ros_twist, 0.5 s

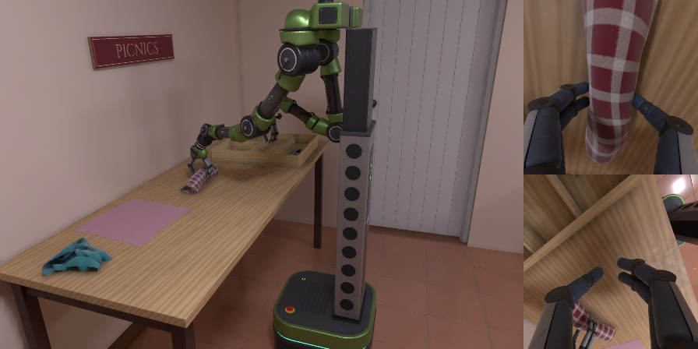R 378 -266 183, 1 0 -100, -88 47 -1, 19, tips 0 -19 146, 12 17 147, -12 18 147. L 676 -31 43, 0 0 -100, 100 8 0, 56, tips 0 37 145, 12 -37 147, -12 -37 147. Base. Camera -307 1659 726, 33 -88 -34, -94 -34 -3

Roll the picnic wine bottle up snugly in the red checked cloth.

right_twist: {linear: {x: 0.000, y: 0.000, z: 0.000}, angular: {x: 0.00, y: 0.00, z: 0.00}}
right_gripper: {position: 0.019}
right_thumb: {thumb_x: 0.000, thumb_y: 0.000, thumb_z: 0.000}
right_index: {index_x: 0.000, index_y: 0.000, index_z: 0.000}
right_middle: {middle_x: 0.000, middle_y: 0.000, middle_z: 0.000}
left_twist: {linear: {x: -0.002, y: 0.001, z: 0.018}, angular: {x: 0.00, y: 0.00, z: 0.00}}
left_gripper: {position: 0.039}
left_thumb: {thumb_x: 0.000, thumb_y: 0.000, thumb_z: 0.000}
left_index: {index_x: 0.000, index_y: 0.000, index_z: 0.000}
left_middle: {middle_x: 0.000, middle_y: 0.000, middle_z: 0.000}
cmd_vel: {linear: {x: 0.000, y: 0.000}, angular: {z: 0.000}}
